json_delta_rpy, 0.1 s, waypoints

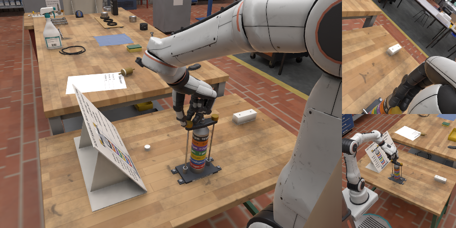R 521 -6 256, 1 0 -100, 38 -92 1, 14, tips 22 49 176, 33 82 178, 8 87 177, -14 61 80, -31 59 72. Base. Camera -100 295 725, 78 -30 -55, -34 -94 3

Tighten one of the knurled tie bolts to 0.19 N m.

{"arm": {"position": {"x": -1.4, "y": -0.5, "z": -0.8}, "rotation": {"roll": 0.0, "pitch": 0.8, "yaw": -9.7}, "grip": 0.00, "thumb": {"thumb_x": -0.1, "thumb_y": 12.1, "thumb_z": -3.8}, "index": {"index_x": -0.4, "index_y": -4.9, "index_z": -1.7}, "middle": {"middle_x": 0.3, "middle_y": -6.0, "middle_z": -2.1}, "ring": {"ring_x": -0.6, "ring_y": 0.0, "ring_z": 0.1}, "little": {"little_x": 1.0, "little_y": -0.9, "little_z": 1.3}}, "base": {"forward": -0.1, "left": 0.4, "turn_left": 0.0}}
